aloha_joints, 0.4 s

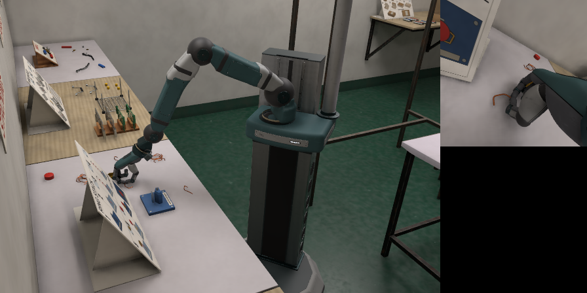R joints 54 54 101 -13 13, 427 -475 -5, 13 6 -99, 42 -91 0, 0, tips 18 40 105, 20 53 107, 7 44 63. Torso joints 705. Base. Camera 1541 435 916, -80 -37 -47, -42 91 2
[0.950, 0.950, 1.760, -0.228, 0.230, 0.00, 0.018, 0.040, 0.105, 0.020, 0.053, 0.107, 0.007, 0.044, 0.063, 0.705, 0.000, 0.000, 0.000]

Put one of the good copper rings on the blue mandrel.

[0.939, 0.851, 1.821, -0.199, 0.245, 0.00, 0.019, 0.042, 0.103, 0.020, 0.050, 0.105, 0.007, 0.045, 0.063, 0.705, 0.000, 0.000, 0.000]
